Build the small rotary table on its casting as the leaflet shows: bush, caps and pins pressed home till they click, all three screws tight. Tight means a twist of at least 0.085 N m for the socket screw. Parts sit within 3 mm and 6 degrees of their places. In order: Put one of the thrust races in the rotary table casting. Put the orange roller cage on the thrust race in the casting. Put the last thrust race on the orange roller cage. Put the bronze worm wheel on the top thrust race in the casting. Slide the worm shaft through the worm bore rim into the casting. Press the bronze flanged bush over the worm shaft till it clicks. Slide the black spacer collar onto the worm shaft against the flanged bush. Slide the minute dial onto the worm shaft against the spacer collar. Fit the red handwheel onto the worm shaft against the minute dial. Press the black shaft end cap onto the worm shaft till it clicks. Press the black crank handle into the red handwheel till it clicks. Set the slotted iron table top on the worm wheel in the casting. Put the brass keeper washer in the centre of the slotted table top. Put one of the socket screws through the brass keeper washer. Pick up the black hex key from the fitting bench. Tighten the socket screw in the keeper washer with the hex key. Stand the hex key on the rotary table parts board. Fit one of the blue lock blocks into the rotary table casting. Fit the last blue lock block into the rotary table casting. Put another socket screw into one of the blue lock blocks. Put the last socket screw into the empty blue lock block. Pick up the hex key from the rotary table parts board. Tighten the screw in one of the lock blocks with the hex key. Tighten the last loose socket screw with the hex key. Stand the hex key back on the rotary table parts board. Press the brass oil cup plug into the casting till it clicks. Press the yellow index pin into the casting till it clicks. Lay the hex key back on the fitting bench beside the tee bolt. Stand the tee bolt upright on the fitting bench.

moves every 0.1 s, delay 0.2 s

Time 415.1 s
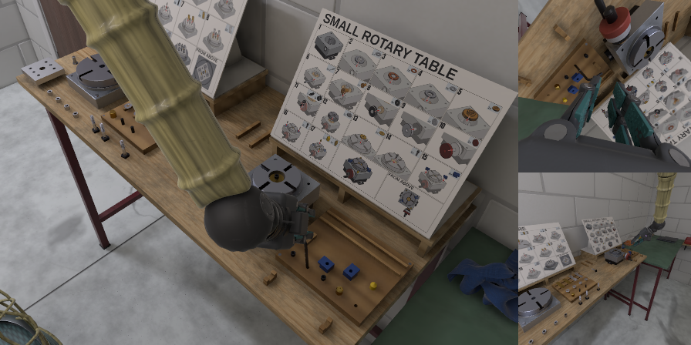C546 R516656376538575554507440579024e429518382

R501499503487486497500
R501500503487487497500
R501499503487487497500
R500499502486486497500
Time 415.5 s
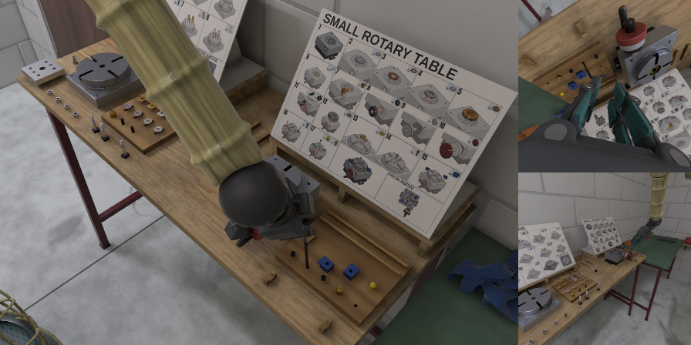C546 R516656376531584545487457589024e427521393

R500499502487486497500
R501500503488486497500
R501500502488485497500
R500500501489484498500
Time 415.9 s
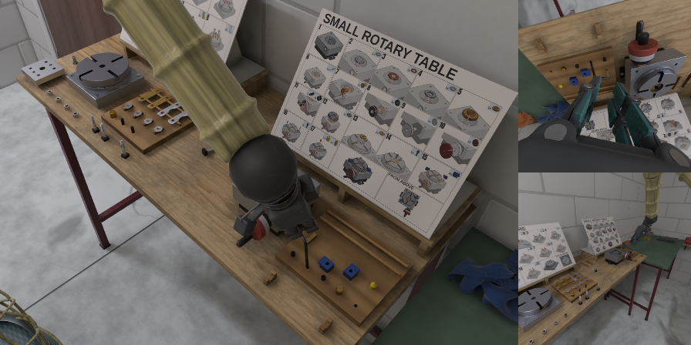C546 R516656377527590534466476591024e424524404

R500501502491483498500
R501501502492483498500
R500502502493483499500
R500502502493482500500
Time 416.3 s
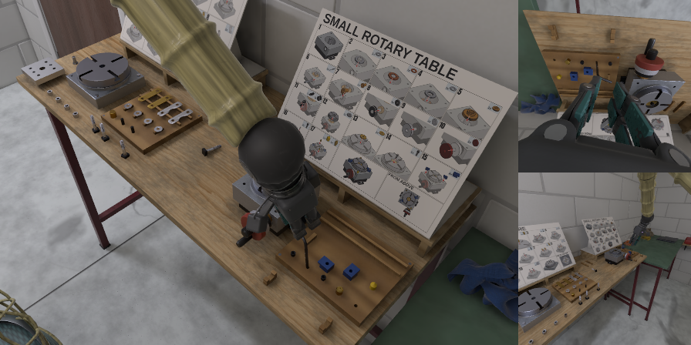C546 R517656378523594526444491582024e422527410

R500501502494482500500
R501501502494482499500
R500502501494482499500
R500502501493482500500e501503502
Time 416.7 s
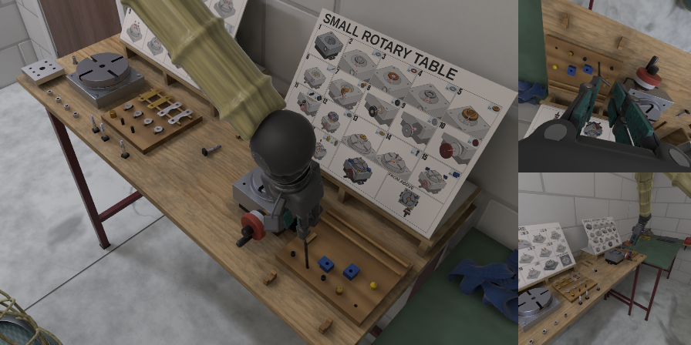C546 R517657379517596522423499564024e422529413

R501501501493482500500
R500501501494482499500
R500501502494482499500
R500501502493482500500
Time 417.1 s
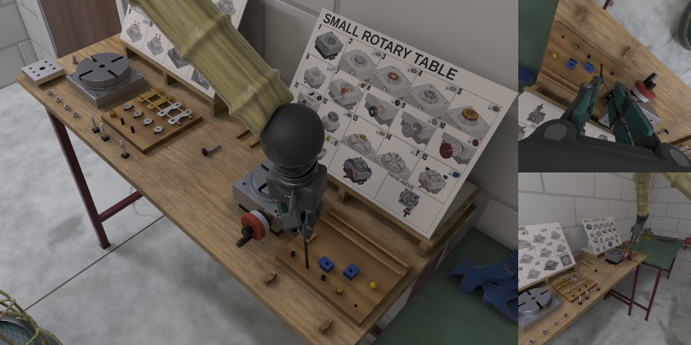C546 R518658379512598516409505541024e423531414

R500501502493482500500
R500501501494482499500
R500501501494482499500e499500501
R500501501494482500500
